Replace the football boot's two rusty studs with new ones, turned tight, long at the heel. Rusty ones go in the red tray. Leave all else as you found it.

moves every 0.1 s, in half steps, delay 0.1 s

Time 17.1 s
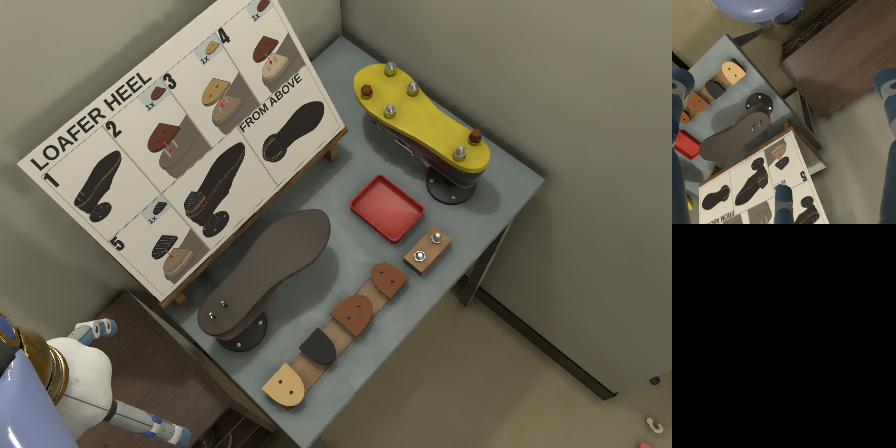C567 R433657272500600500406500535142t500418647i571541647m429541647e470637213

hold
B500498502
B502494508
B504487517
B506481526
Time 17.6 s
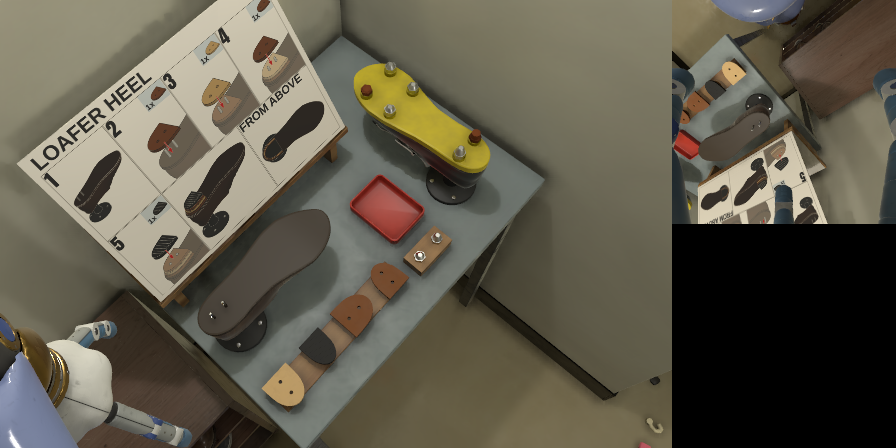C567 R433657271500600500406500534142t500418647i571541647m429541647e471637212

B508475535
B510468543
B512463550
B514458557
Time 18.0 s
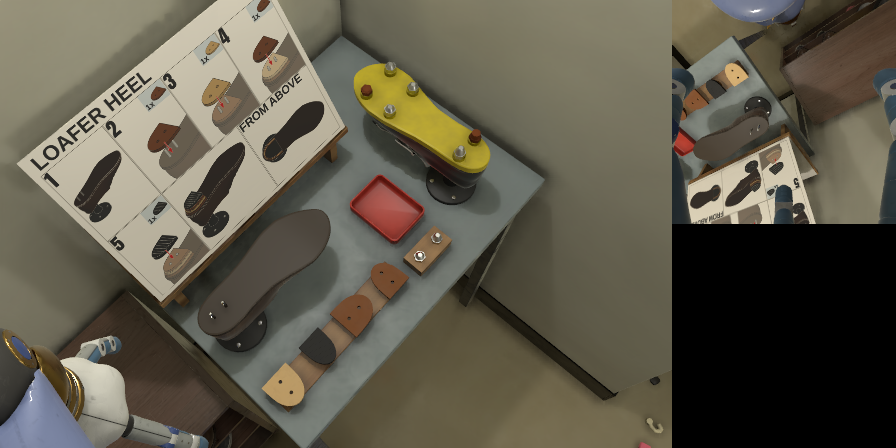C567 R438657267500600500403500524142t500418647i571541647m429541647e480637212

B517453565
B518448570
B519445575
B520443578
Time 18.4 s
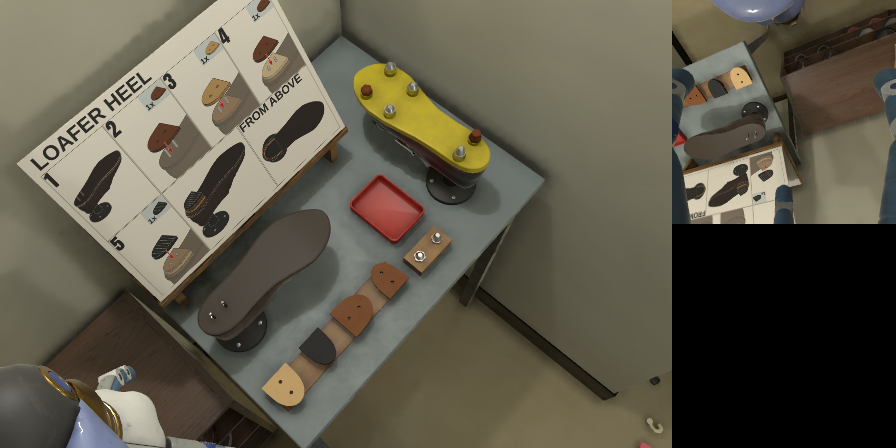C567 R446657260500600500400500505142t500418647i571541647m429541647e497637215

B522440582
B523439584
B523438586
B523437585
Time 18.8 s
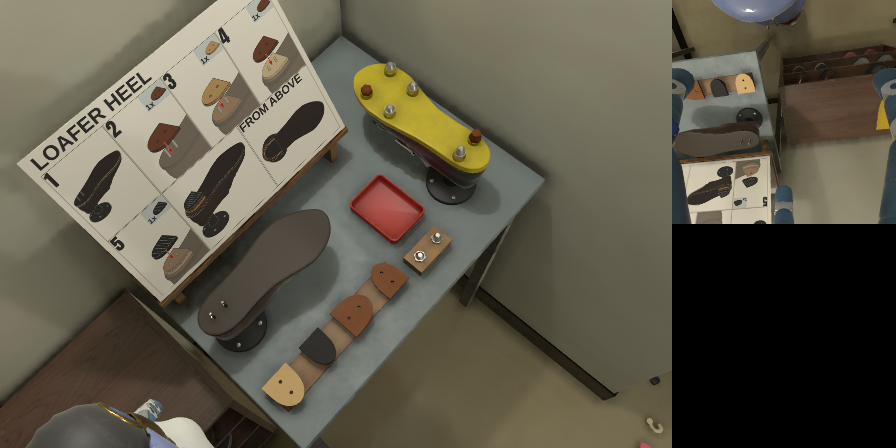C567 R460657254500600500403500478142t500418647i571541647m429541647e524637225

B523438584
B523438585
B521441581
B520443578
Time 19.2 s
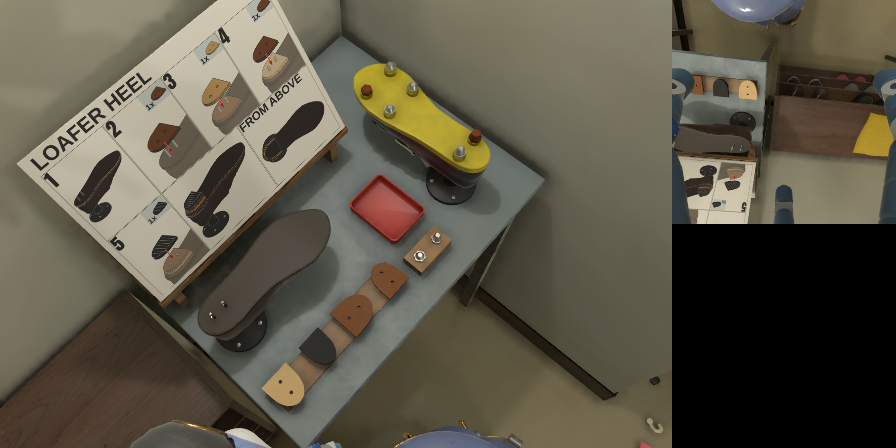C567 R474657252500600500411500455142t500418647i571541647m429541647e542637239

B519445575
B518449569
B516454563
B514458557
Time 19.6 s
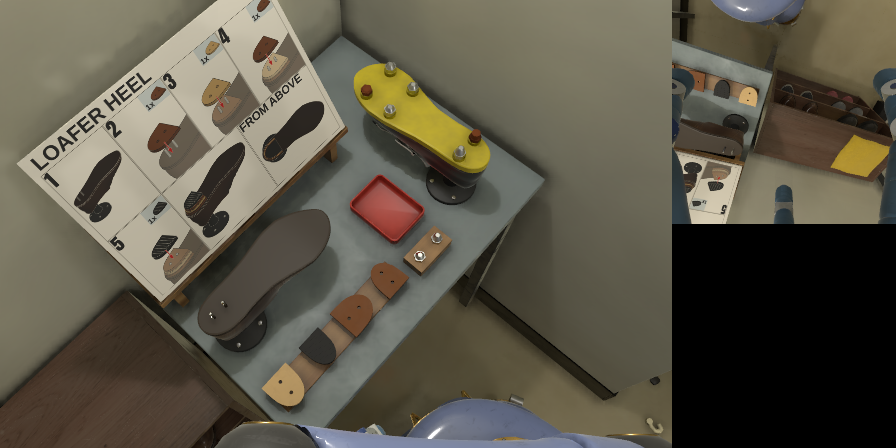C567 R486657252500600500422500438142t500418647i571541647m429541647e555637254

B512463550
B510469542
B508476533
B506482524
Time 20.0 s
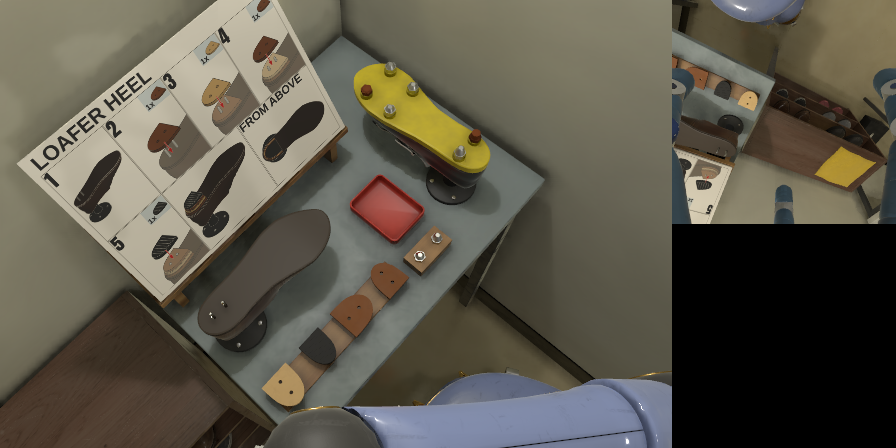C567 R493657254500600500430500428142t500418647i571541647m429541647e561637264

B504488516
B501494507
hold
hold
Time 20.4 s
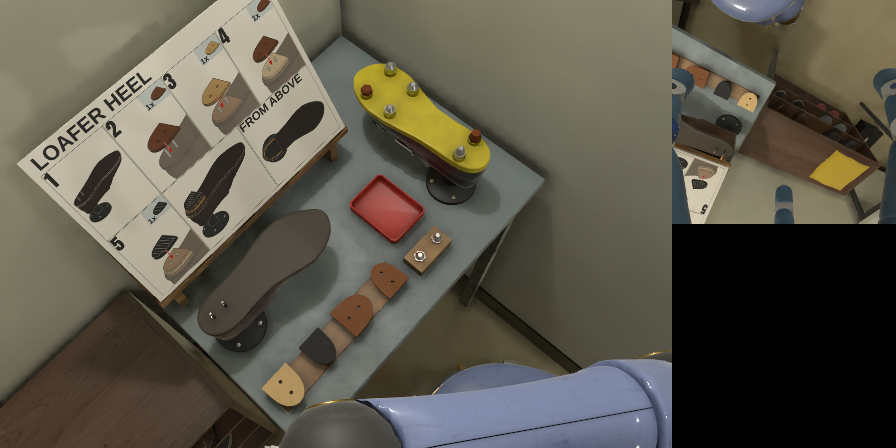C567 R494657254500600500432500426142t500418647i571541647m429541647e563637267

hold
hold
hold
Re504494500
Re510486501
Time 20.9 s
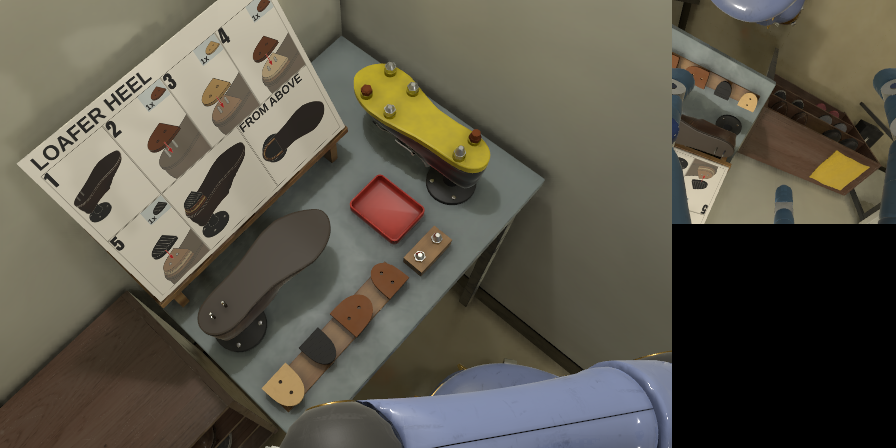C567 R494657254500600500432500426142t500418647i571541647m429541647e563637267

Re513480502
R500502500e514478501
Re515474502
Re517468501
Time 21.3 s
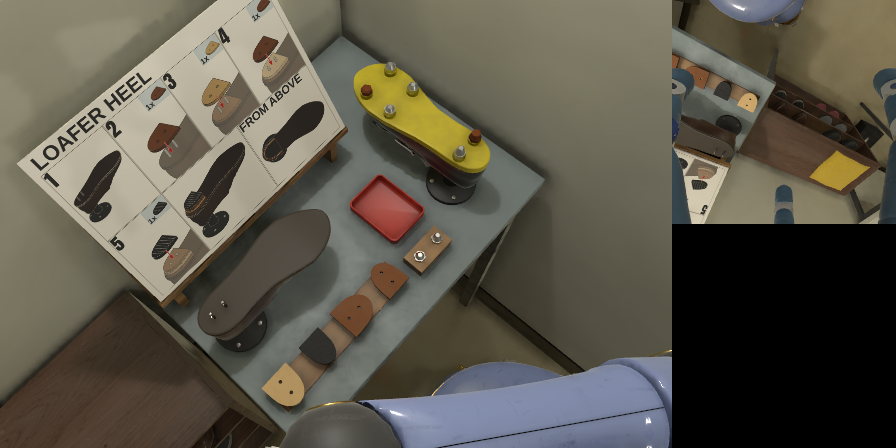C567 R494658254500600500432500426142t500418647i571541647m429541647e566632267

Re519464500
Re519462500
Re517460501
Re517458501
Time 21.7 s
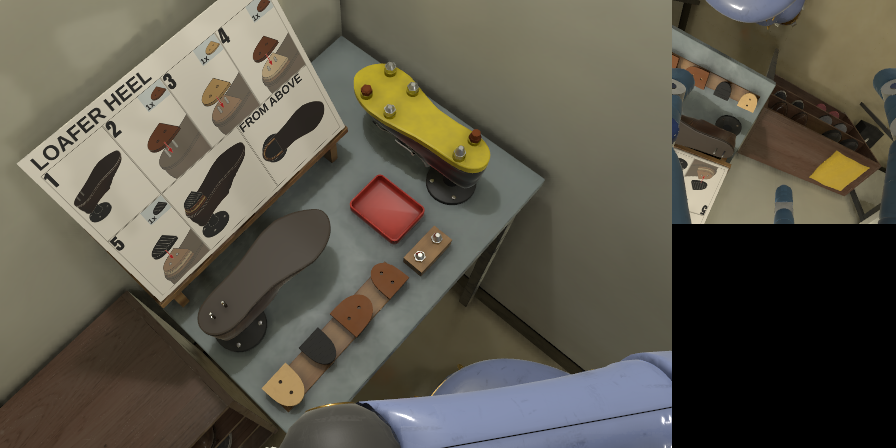C567 R494658254500600500432500426142t500418647i571541647m429541647e569624267

Re517456501
Re515456502
Re513456502
Re513458502
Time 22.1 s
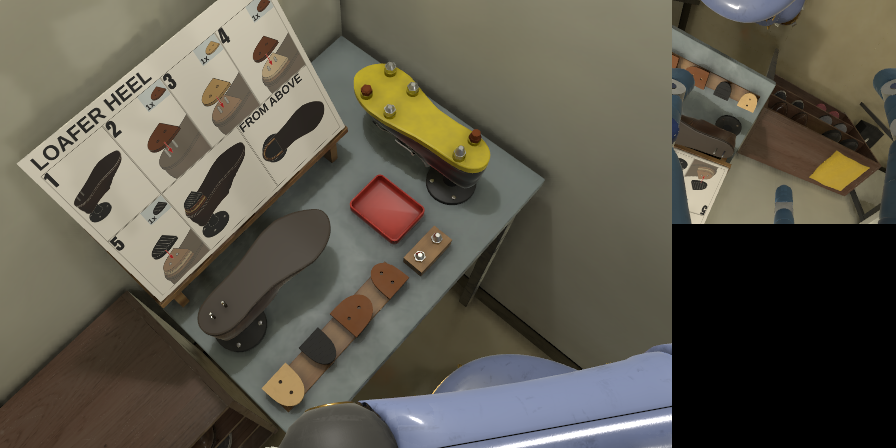C567 R494658254500600500432500426142t500418647i571541647m429541647e572615267

Re512458500
Re510458501
Re507458500
R501498502e507460500
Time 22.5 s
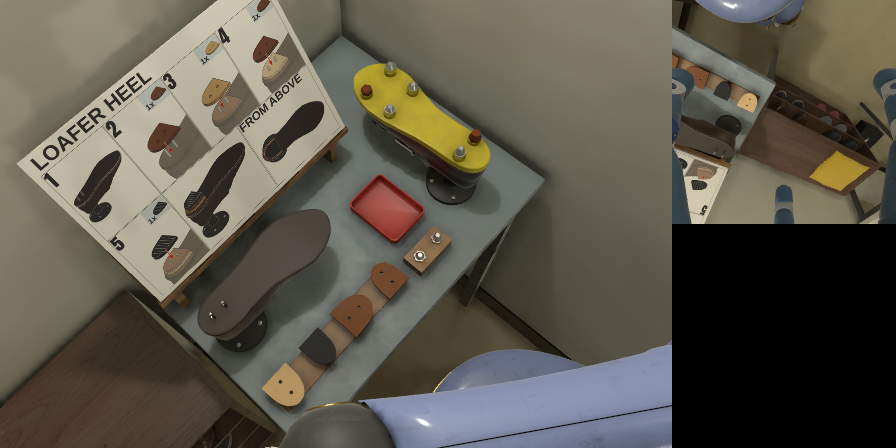C567 R494658254500600500432500426142t500418647i571541647m429541647e574606267

Re505466501
R500498500e504472500
Re502476499
R500498500e503480501
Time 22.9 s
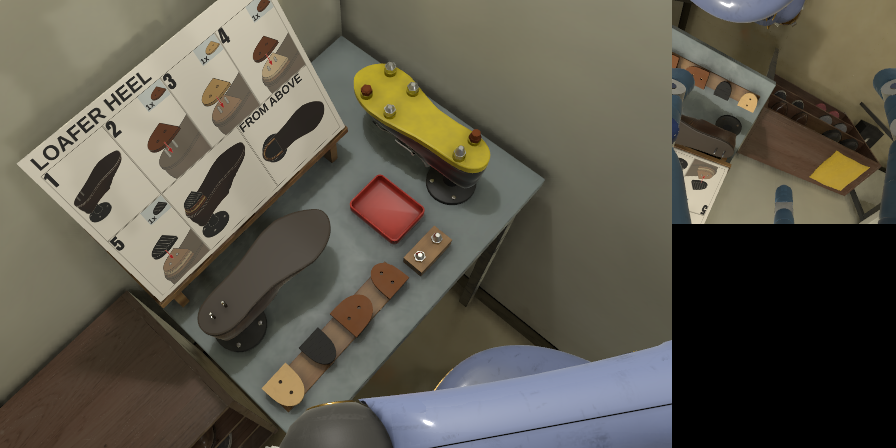C567 R494658254500600500432500426142t500418647i571541647m429541647e575600267

hold
Re502490499
hold
hold
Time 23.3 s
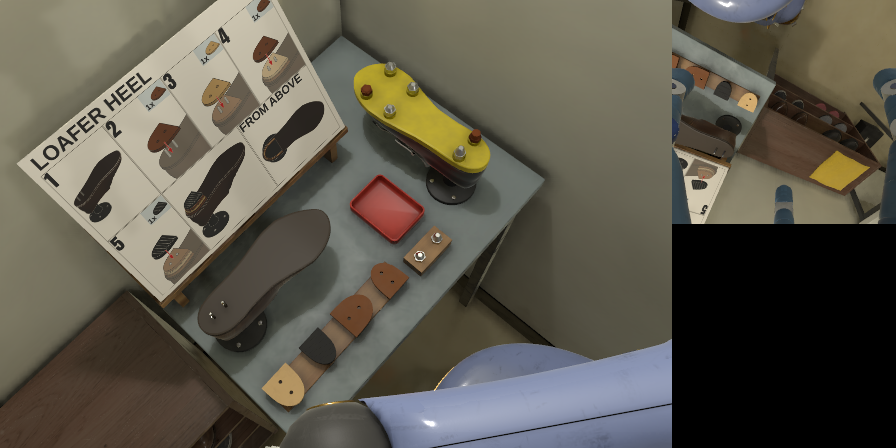C567 R494657254500600500432500426142t500418647i571541647m429541647e575598267

R500498500
hold
hold
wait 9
R503500517500502500500t500503500i498499500m502499500
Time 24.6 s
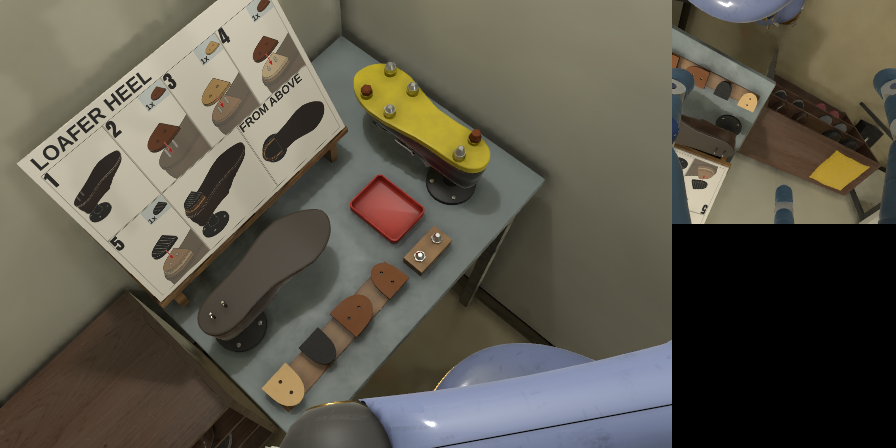C567 R494657254500600500432500426142t500418647i571541647m429541647e575598267

R504500533t500508500i493496500m507496500
R505502544500504500500t500512500i490494500m510494500
R507502547500504500500t500511500i490495500m510495500
R508504551500506500500t500508500i491495500m509495500
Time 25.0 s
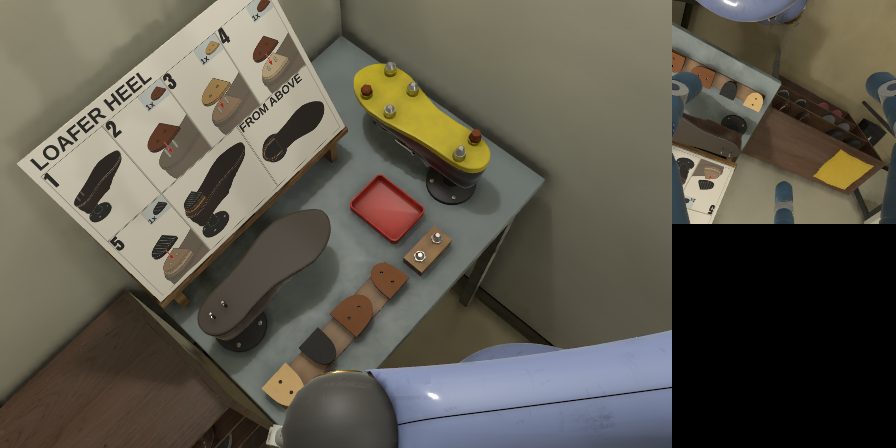C567 R495658261500600500431500428128t500428647i562536647m438536647e577598268

R507504557500506500500t500506500i491495500m509495500
R507504561502506499500t500505500i491494500m509494500
R511504564502506499500t500505500i491495500m509495500
R513506567500506500500t500506500i491495500m509495500
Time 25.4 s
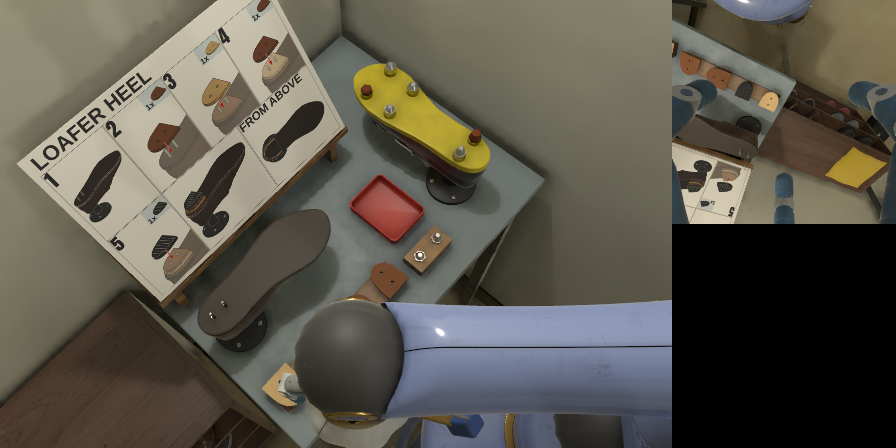C567 R497658273500600500428500431106t500436647i552530647m448530647e578598268

R510506571501506502500t500507500i490495500m510495500
R508506575503508501500t500508500i490494500m510494500
R508508579502508499500t500509500i490494500m510494500
R509508581502508499500t500509500i490494500m510494500
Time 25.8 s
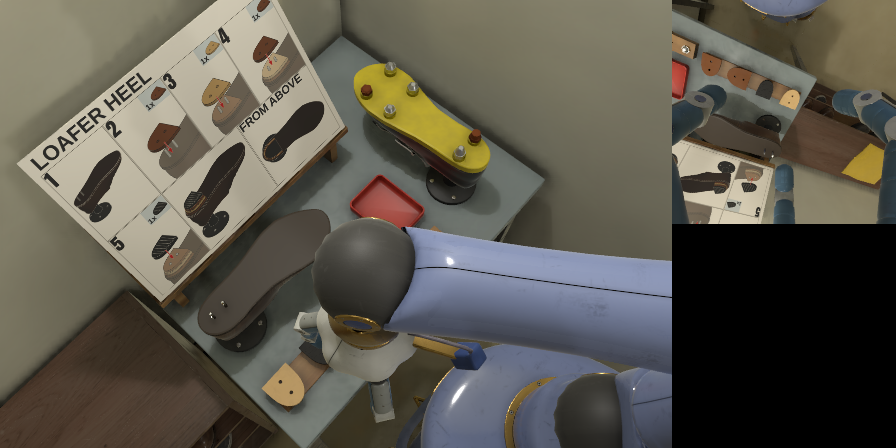C567 R499660286499600500425499434087t500443647i542525647m458525647e579598268

R508510582502508499500t500508500i489494500m511494500
R506510583503508501500t500509500i489494500m511494500
R504512587503508501500t500512500i489493500m511493500
R503512590500508500500t500512500i495497500m505497500
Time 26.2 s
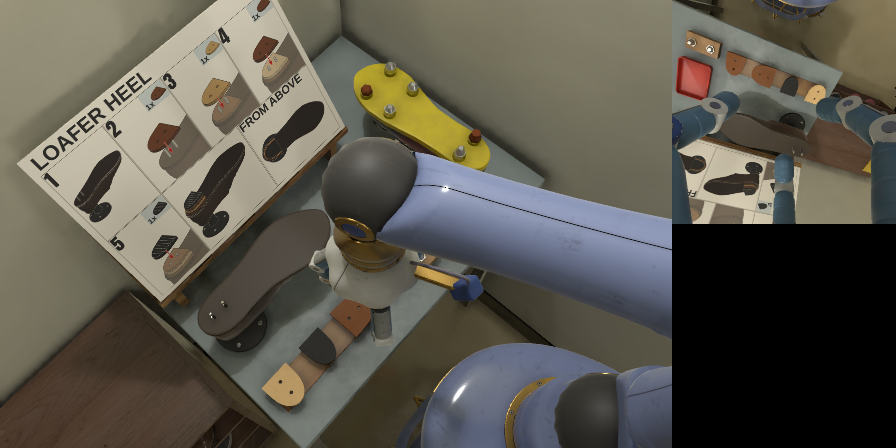C567 R500662303500600500421500438062t500454647i530518647m470518647e574598269

R503514590500510500500t500513499i495497499m505497499
R505516593503510501500t500510499i498499499m502499499
R507516592503508501500t500509497i486492495m514492495
R506516590502508499500t500501500i499499500m501499500
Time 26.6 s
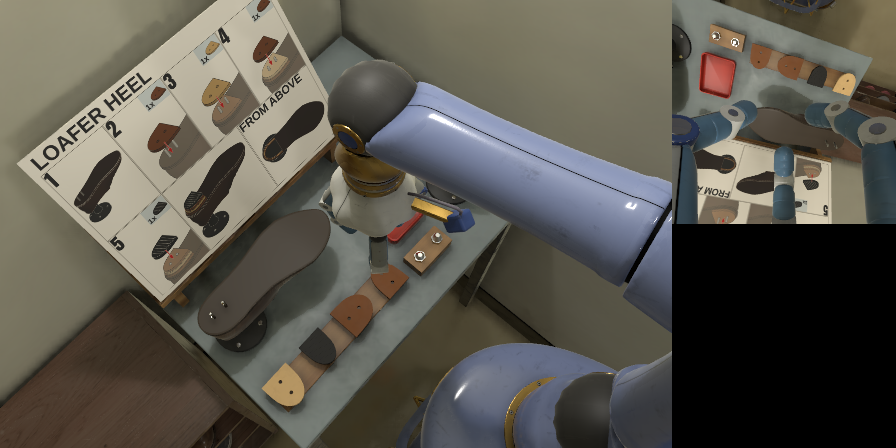C567 R502665325500600499417499444040t500470646i523513646m477513646e562597273

R503518590502510499500t500501500i498499500m502499500
R502518592503510501500t500513496i487493494m513493494
R504518591503508501500t500500501i503502501m497502501
R502520592503508501500t500500502
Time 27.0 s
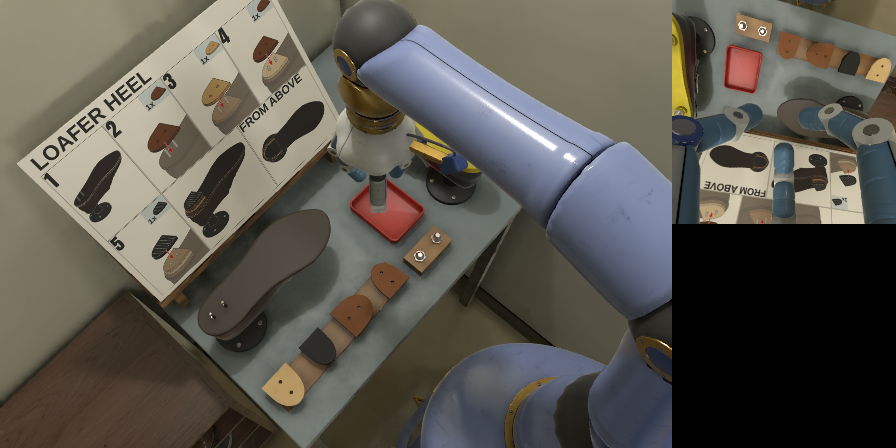C567 R502668341500600499414500449028t500474645i517510645m483510645e552599277

R499522590503510501500t500495503
R498524585501510502500
R498524581501508502500
R498526581501508502500e449536555
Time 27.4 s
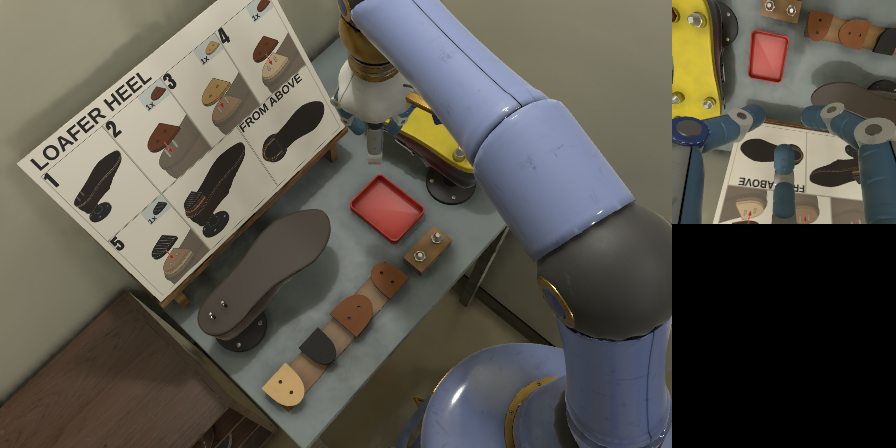C567 R503673360500600500411500454034t500474647i521513646m479513646e540603288

R496526582503508501500
R494528583502508499500
R494530579500508500500
R493534572501508502500
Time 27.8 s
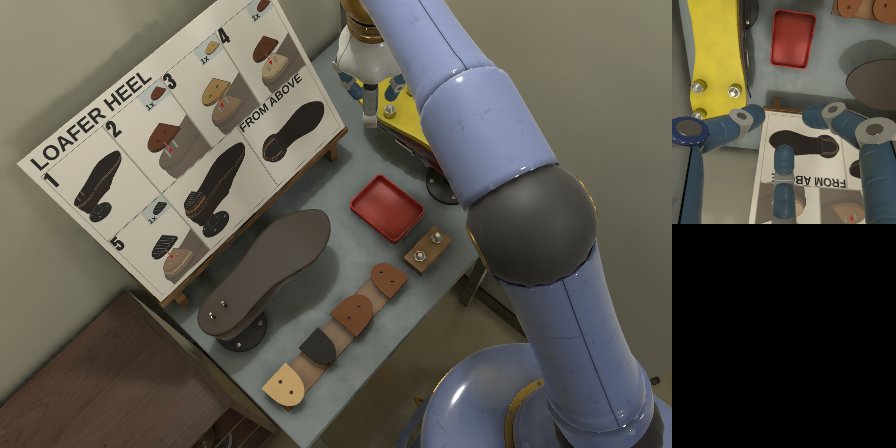C567 R502679379501600499408500460035t500474647i522513646m478513646e528615304

R493534570503508501500
R494534562503506501500
R492536556501506502500
R494538548501506502500
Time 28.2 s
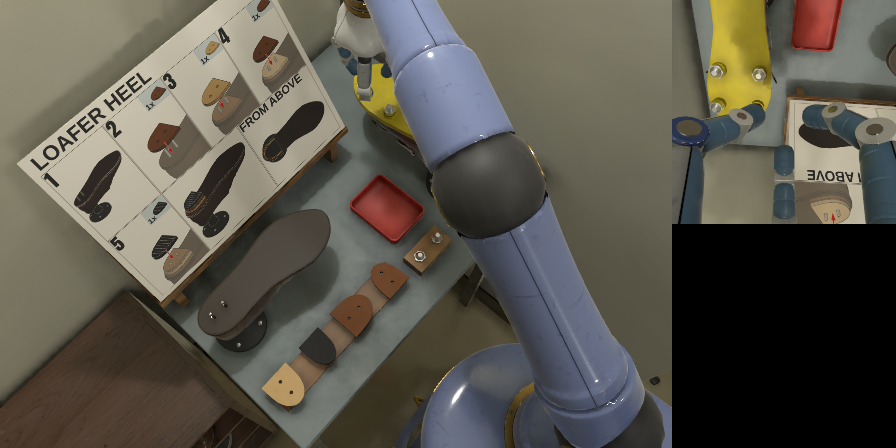C567 R501686393501600500406501465035t500474647i522513646m478513646e525625317

R495538543501506502500
R499540536501506502500
R498540527
R499540517503504501500
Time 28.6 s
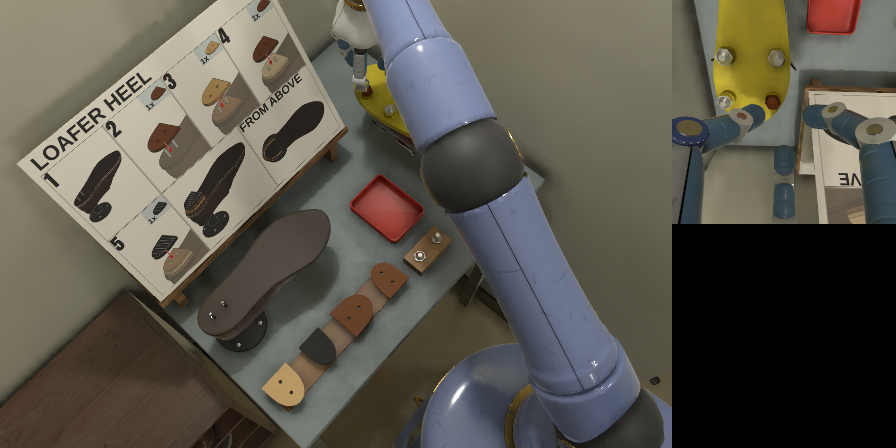C567 R501694402500600499405500469035t500474647i522513646m478513646e525633324

R499534510503504501500
R498520504
hold
hold
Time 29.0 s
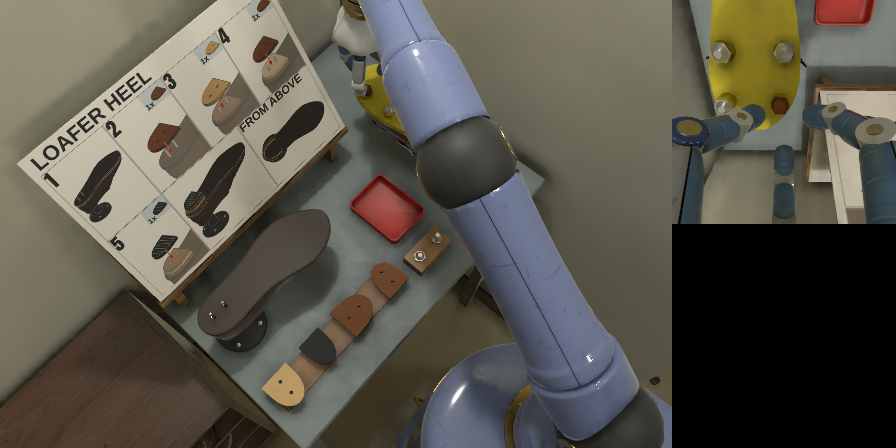C567 R500700404500600500404500470035t500474647i522513646m478513646e524635325

hold
R502500499t500503500i498499500m502499500
R501504502t500504498i496497498m504497498
R499508503t500515494i482489491m518489491
R499510503t500501500i499499500m501499500
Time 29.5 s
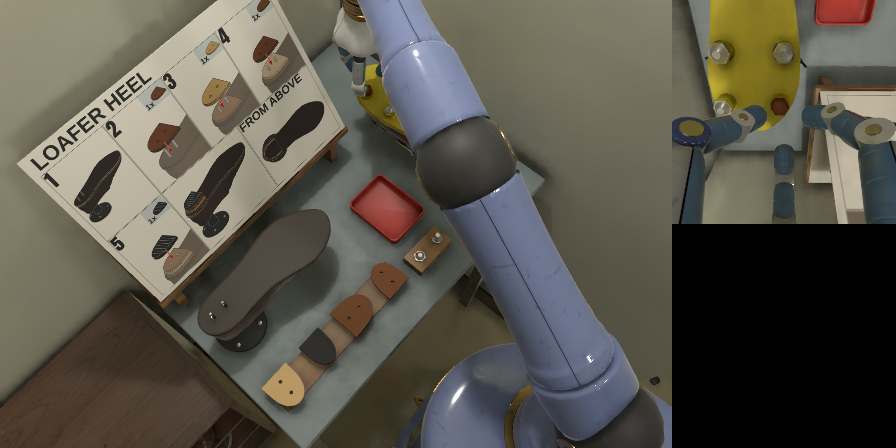C567 R500701404500600500404500470029t500478646i519511646m481511646e524635325

R501512502t500510496i488493494m512493494
R501512502t500494504i507504505m493504505
R501512502t500496502
R501512502
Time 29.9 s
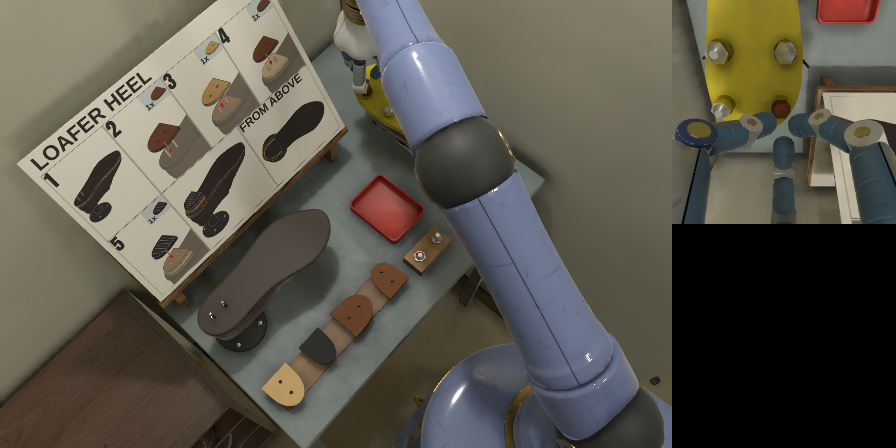C567 R500703404500600500404500470014t500483645i512507644m488507644e524636326

R501510502
R501510502
R502512499i501501500
R502512499
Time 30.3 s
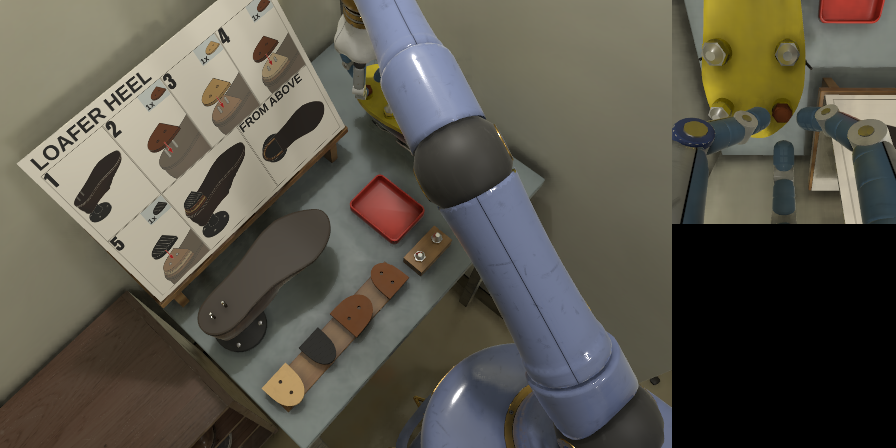C567 R500706404500600500404500470026t500479646i518510647m482510647e524636326

R500510500
R498510501500502500500
R500512500
R500512500
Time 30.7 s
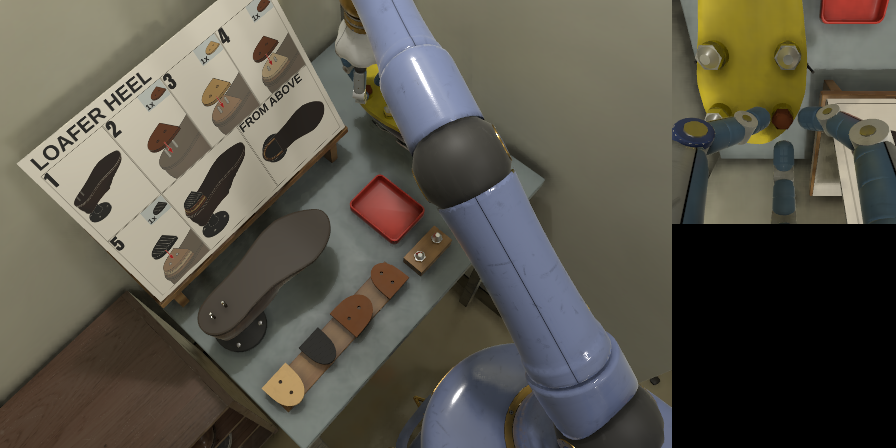C567 R500708404500600500404500471026t500479646i519511647m482510647e523636326

R500510500
R500510500
R500510500
hold
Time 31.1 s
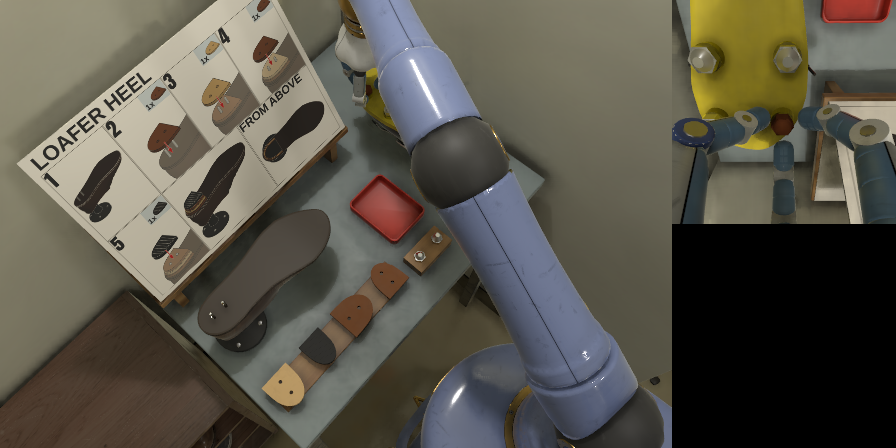C567 R500710404500600500404500471027t500479646i519511647m482510647e523637326

R500502500
hold
hold
R499502503
hold
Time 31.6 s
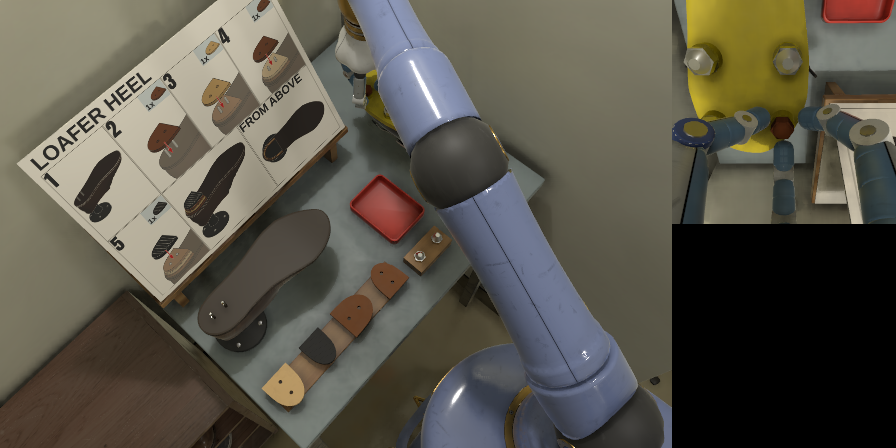C567 R500711404500600500404500471027t500479646i519511647m482510647e523637327

R501502502
hold
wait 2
R500500500t500505500i495497500m505497500
hold
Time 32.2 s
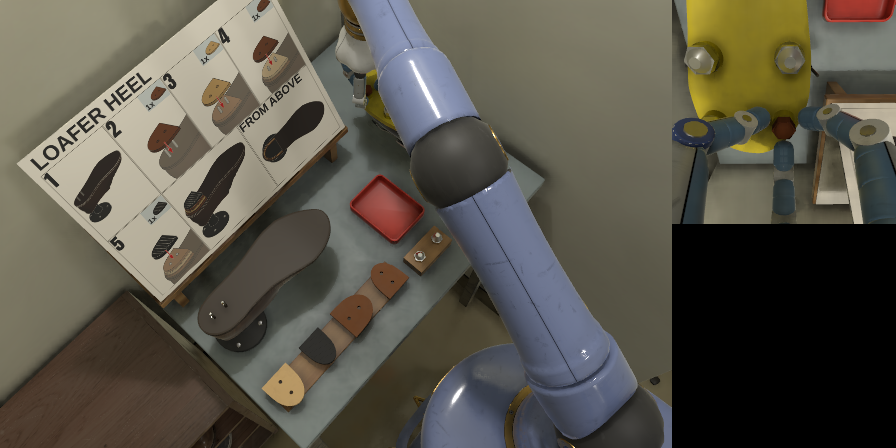C567 R500712405500600500404500471025t500479646i518511647m482510647e523638327

hold
Rt500503499i495497498m505497498
Rt500511495i486492492m514492492
Rt500517490i478487485m522488485
Rt500516492i480488487m520489487
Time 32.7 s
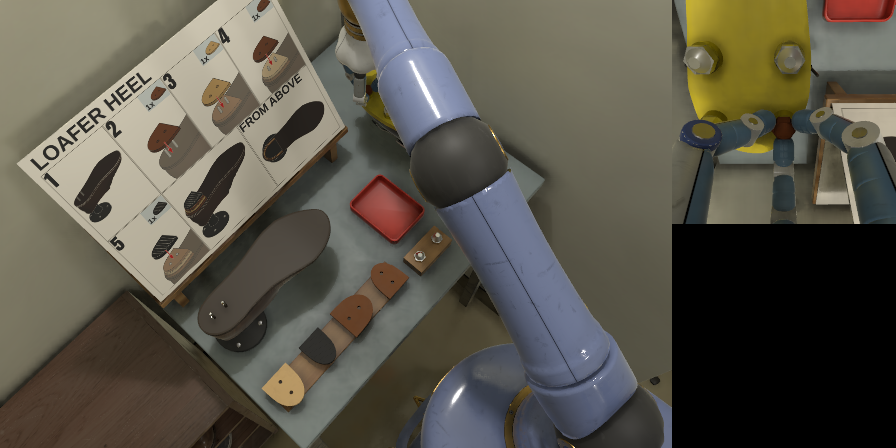C567 R500712405500600500404500471015t500484646i513508646m487507646e523638327

Rt500515492i481489488m518490488
Rt500513493i483489489m517490489
Rt500511495i486490492m514492492
Ri486490491
hold
hold
hold
hold
Ri487490492
R502496499
hold
hold
Rt500512494i484491490m516491490
hold
Rt500507496i490494494m510494494
Rt500507497i491494495m509495495
Rt500506497i492494495
Rm509495495
R500498500i492494496m508495496
Rt500506498i492495496m508496496
hold
Ri492495496
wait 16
R500498500500494500500
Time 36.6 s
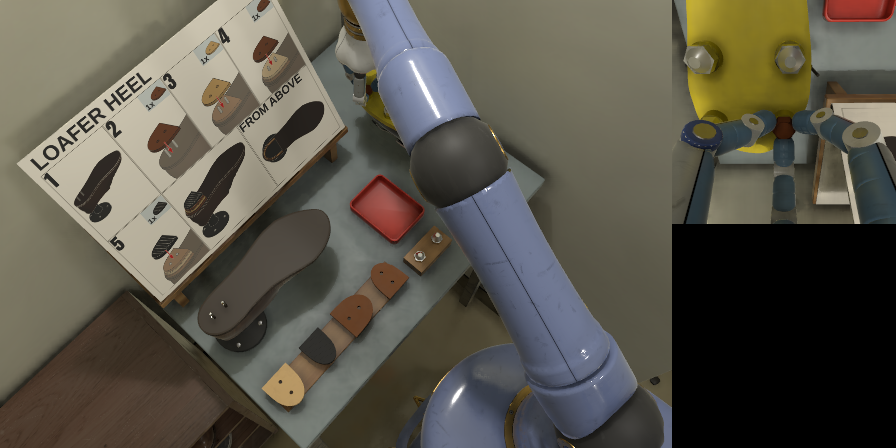C567 R500712405500600500404500471015t500484646i514509646m488507646e523638327

R500498500500482500500
R502498499500472500500
R502498499500468500500
R500498500500468500500
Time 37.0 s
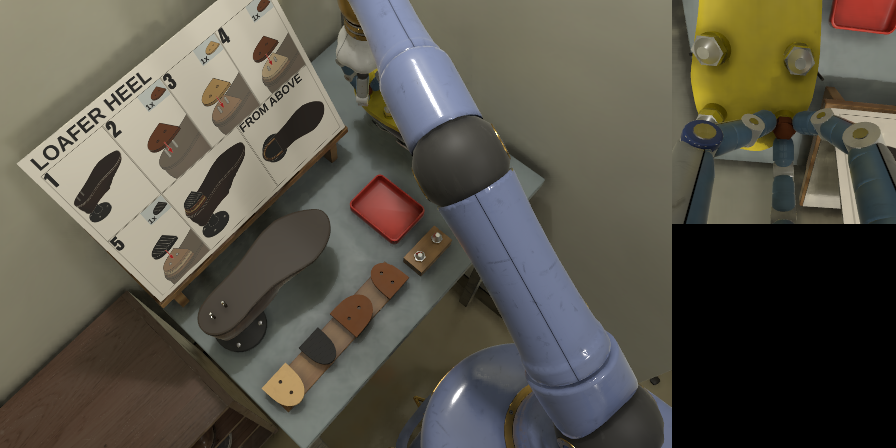C567 R500712405500600500410500455015t500484646i513510646m487506646e524637327

R500498500500468500500
R500498500500468500500t500504498i494493496m509498496
R502498499500468500500
R502498499500468500500t500505498i494491496
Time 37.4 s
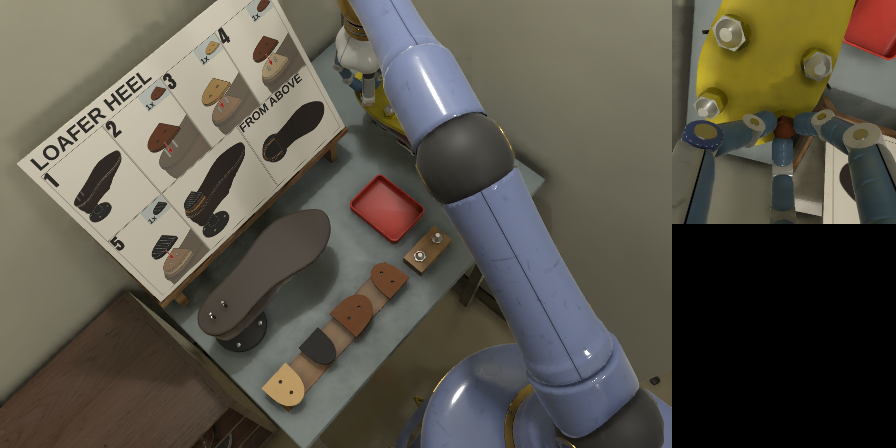C567 R500712405500600500423500436014t500485646i512510646m488506646e525637328

R502498499500468500500
R500498500500468500500t500505497i493492495m509498495
R500498500500468500500m510499495
R500498500500468500500t500506497i493492495
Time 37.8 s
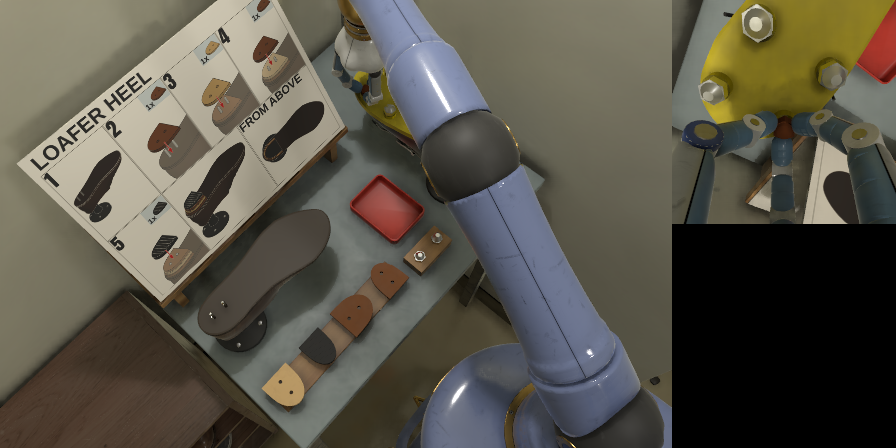C567 R500712405500600500440500420013t500485645i512509645m488505645e526637328

R500498500500468500500i493491495m511499495
R502496499500466500500t500507497i493489495m512499495
R502496499500468500500
R500498500500468500500i494488495m513501495
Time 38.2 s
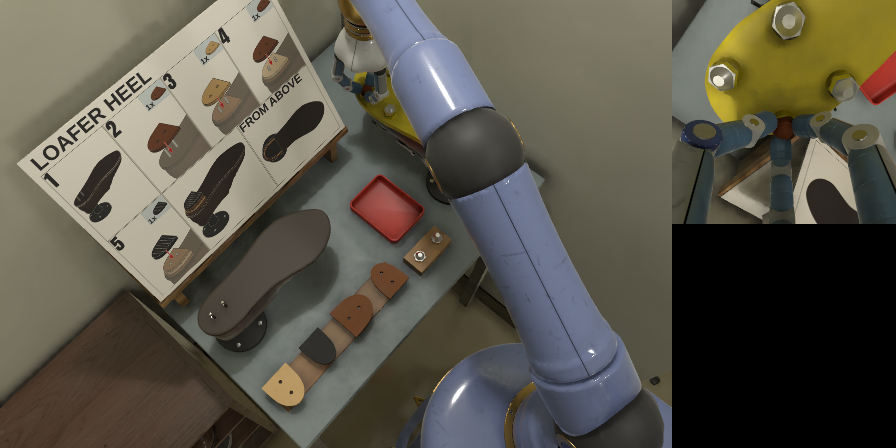C567 R500712404500600500458500409013t500485646i510510645m487504645e527636328

R500498500500468500500i495487495
R500498500500474500500
R502498499500486500500i496485494m514503494
hold
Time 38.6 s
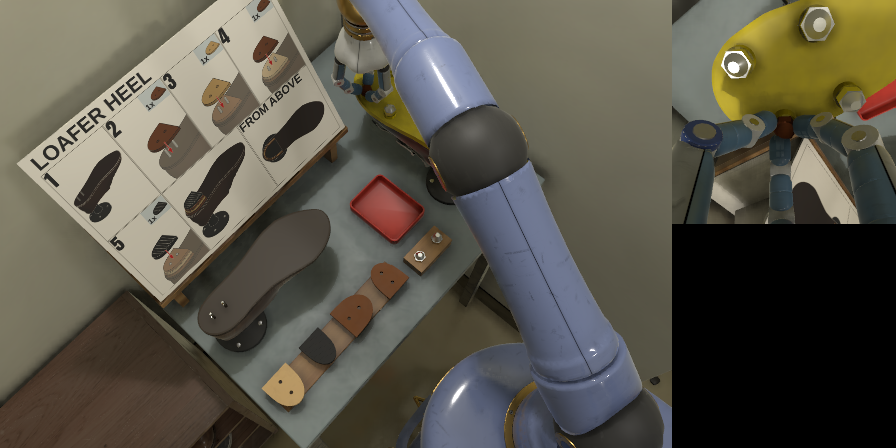C567 R500712404500600500476500403013t500485646i510511646m488503645e528636329

Ri496484494m513505495
hold
R502498499t500504498i496494497m505501498
Rt500501500i499500500m500499500
Rt500499500i501500500m499500500
Rt500498500i502500500m499501500
Rt500498500i503500500m499502500
R500500500t500497500i503501500m498502500
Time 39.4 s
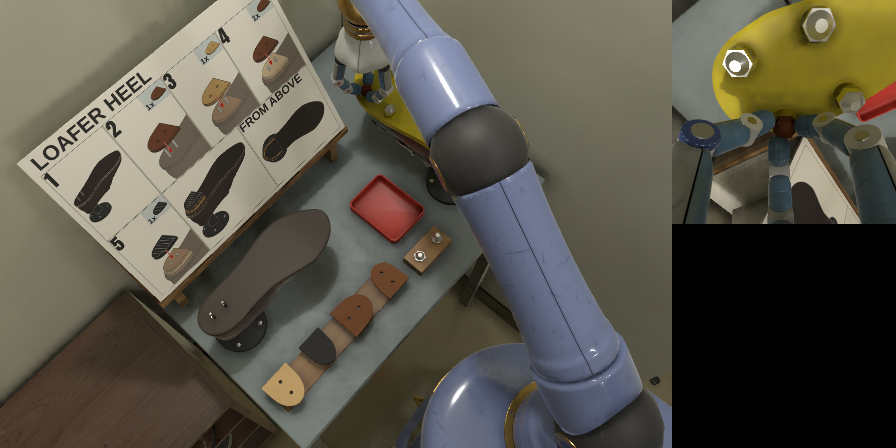C567 R500712404500600500477500403017t500482646i512512646m486503645e528636329

Rm499502500
Rt500499500
Ri502499500m498503500
Rt500499500i503498500m498504500
Rm498504501
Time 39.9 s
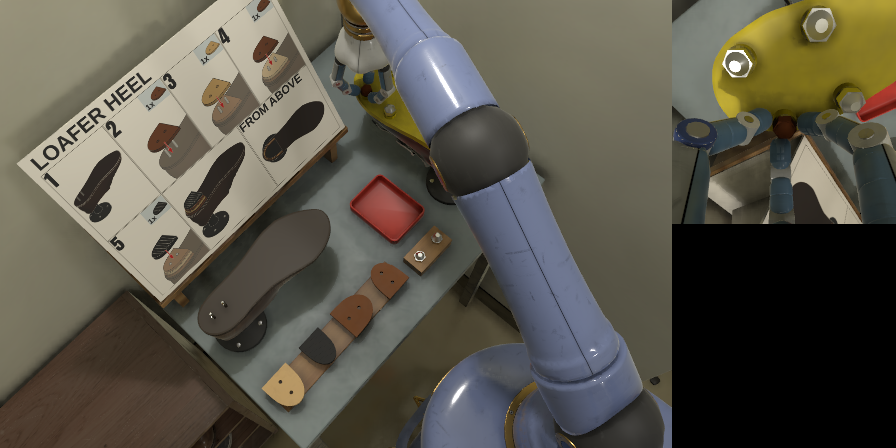C567 R500712404500600500477500403022t500480646i515512646m484507645e528636329

Rm498503501
Ri502499500m499502501
Ri501500501
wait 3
R500500500500514500500
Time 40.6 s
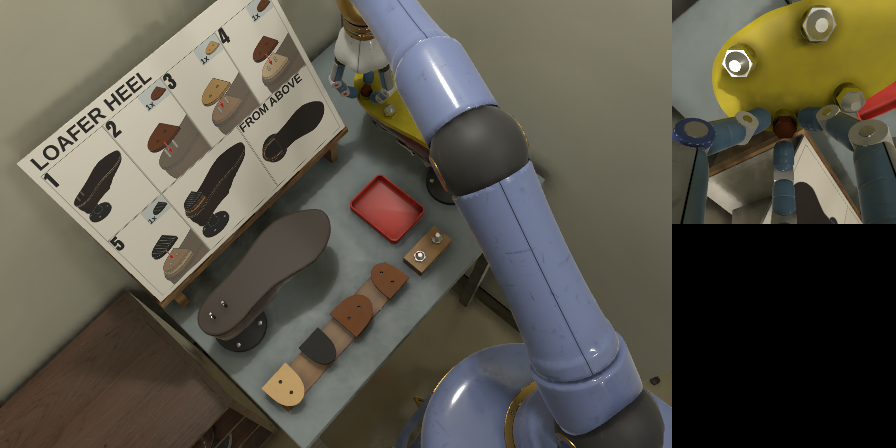C567 R500712404500600500477500403025t500479646i518511647m482510646e528636329

R502500499500538500500
R502500499500556500500
R500498500500564500500
R499500498500566500500
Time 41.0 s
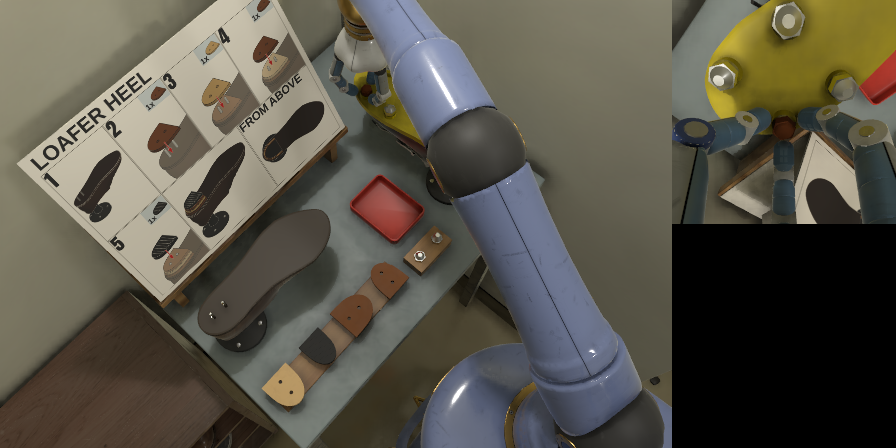C567 R500712404500600500445500417025t500479646i518511647m482510646e527636328

R499500498500564500500
R500498500500564500500
R500498500500564500500
R500500500500564500500
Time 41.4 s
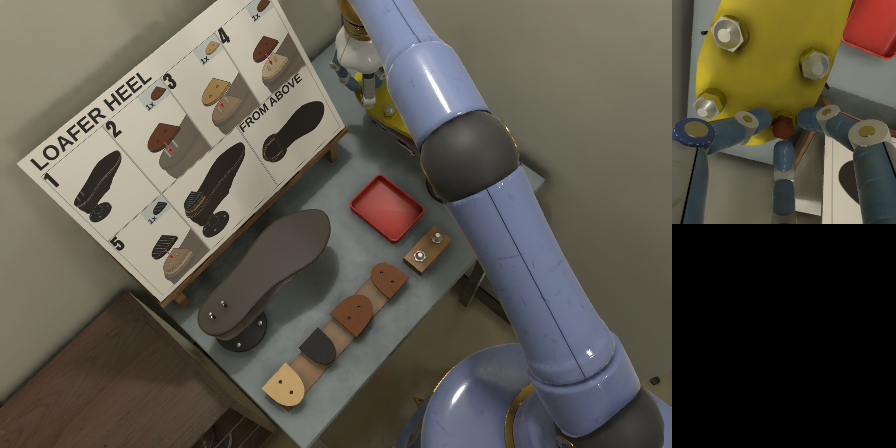C567 R500712405500600500413500451025t500479646i518511647m482510646e525637328

R500500500500564500500
R500500500500564500500
R500500500500564500500
R502500499500564500500
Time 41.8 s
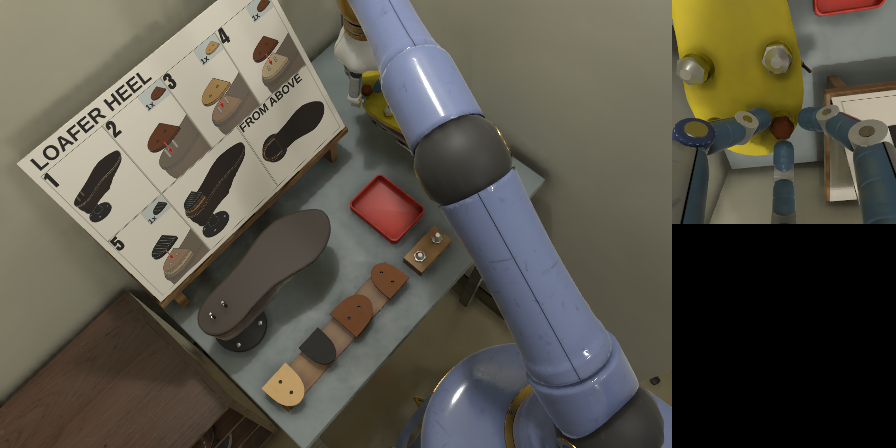C567 R500712405500600500401500489025t500479646i518511647m482510646e524637327

R500500500500564500500
R500500500500562500500
R500500500500562500500
R502500499500564500500
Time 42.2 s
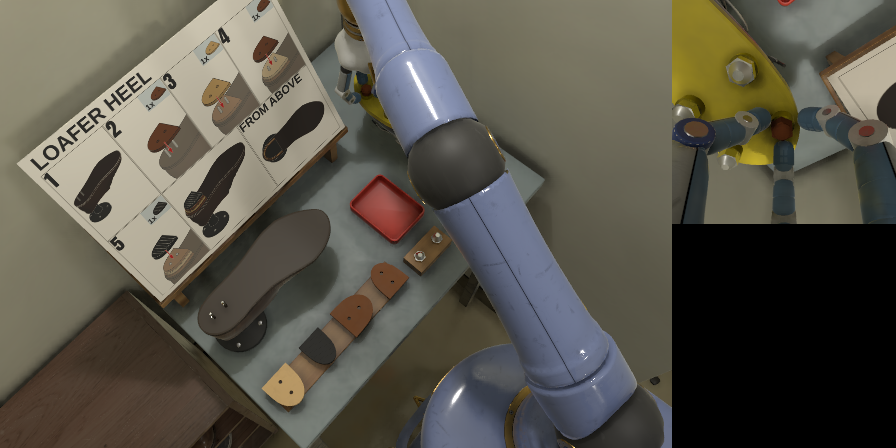C567 R501712405500600500406500535025t500479646i518511647m482510646e522638327

R502498499500566500500
R500498500498564501500
R500500500500564500500
R500500500500564500500
